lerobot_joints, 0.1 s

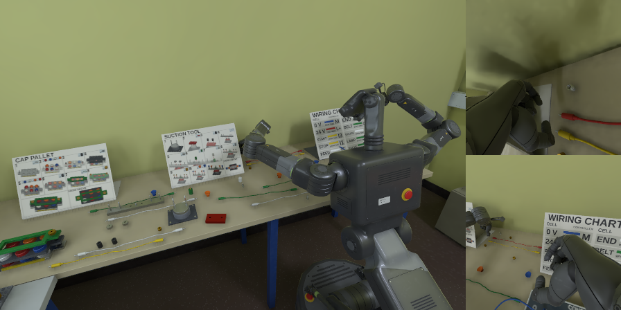R joints 109 74 -50 124 -75 75 -109, 419 -195 1069, 0 64 -77, 100 1 0, 19, tips 17 23 107, 17 70 108, 6 44 74, -9 40 66, -22 39 59. L joints 112 30 -102 66 59 -91 67, 681 317 833, -21 27 -94, -79 -61 0, 19, tips 16 -23 107, 17 -70 108, 6 -44 74, -10 -40 66, -21 -39 59. Torso joints 139. Base. Camera -521 705 1496, 86 -22 -46, -28 -96 -6
{"right_j1.pos": 109.1, "right_j2.pos": 73.9, "right_j3.pos": -49.7, "right_j4.pos": 124.0, "right_j5.pos": -75.1, "right_j6.pos": 75.3, "right_j7.pos": -108.8, "right_grip.pos": 20, "right_thumb_x.pos": 16.9, "right_thumb_y.pos": 23.2, "right_thumb_z.pos": 106.6, "right_index_x.pos": 17.3, "right_index_y.pos": 70.1, "right_index_z.pos": 107.6, "right_middle_x.pos": 6.4, "right_middle_y.pos": 43.9, "right_middle_z.pos": 74.2, "right_ring_x.pos": -9.5, "right_ring_y.pos": 40.4, "right_ring_z.pos": 65.7, "right_little_x.pos": -21.6, "right_little_y.pos": 38.5, "right_little_z.pos": 59.1, "left_j1.pos": 111.9, "left_j2.pos": 29.7, "left_j3.pos": -102.2, "left_j4.pos": 65.5, "left_j5.pos": 59.1, "left_j6.pos": -91.1, "left_j7.pos": 67.0, "left_grip.pos": 19, "left_thumb_x.pos": 16.5, "left_thumb_y.pos": -23.3, "left_thumb_z.pos": 106.7, "left_index_x.pos": 16.9, "left_index_y.pos": -70.3, "left_index_z.pos": 107.8, "left_middle_x.pos": 6.0, "left_middle_y.pos": -43.5, "left_middle_z.pos": 74.0, "left_ring_x.pos": -9.7, "left_ring_y.pos": -40.3, "left_ring_z.pos": 65.6, "left_little_x.pos": -21.0, "left_little_y.pos": -38.6, "left_little_z.pos": 59.2, "t1.pos": 139.0, "forward.pos": 0.0, "left.pos": 0.0, "turn_left.pos": 0.0}

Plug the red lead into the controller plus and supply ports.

{"right_j1.pos": 109.2, "right_j2.pos": 74.0, "right_j3.pos": -49.7, "right_j4.pos": 124.0, "right_j5.pos": -75.0, "right_j6.pos": 75.3, "right_j7.pos": -108.9, "right_grip.pos": 19, "right_thumb_x.pos": 17.0, "right_thumb_y.pos": 23.0, "right_thumb_z.pos": 106.6, "right_index_x.pos": 17.4, "right_index_y.pos": 70.1, "right_index_z.pos": 107.6, "right_middle_x.pos": 6.3, "right_middle_y.pos": 43.9, "right_middle_z.pos": 74.3, "right_ring_x.pos": -9.5, "right_ring_y.pos": 40.3, "right_ring_z.pos": 65.3, "right_little_x.pos": -21.3, "right_little_y.pos": 38.6, "right_little_z.pos": 58.5, "left_j1.pos": 112.2, "left_j2.pos": 29.0, "left_j3.pos": -103.7, "left_j4.pos": 65.0, "left_j5.pos": 60.1, "left_j6.pos": -91.0, "left_j7.pos": 68.3, "left_grip.pos": 15, "left_thumb_x.pos": 17.5, "left_thumb_y.pos": -28.3, "left_thumb_z.pos": 106.7, "left_index_x.pos": 17.9, "left_index_y.pos": -65.3, "left_index_z.pos": 107.8, "left_middle_x.pos": 5.8, "left_middle_y.pos": -43.7, "left_middle_z.pos": 74.4, "left_ring_x.pos": -9.7, "left_ring_y.pos": -40.3, "left_ring_z.pos": 65.3, "left_little_x.pos": -20.7, "left_little_y.pos": -38.7, "left_little_z.pos": 59.2, "t1.pos": 138.7, "forward.pos": -0.1, "left.pos": 0.0, "turn_left.pos": 0.0}
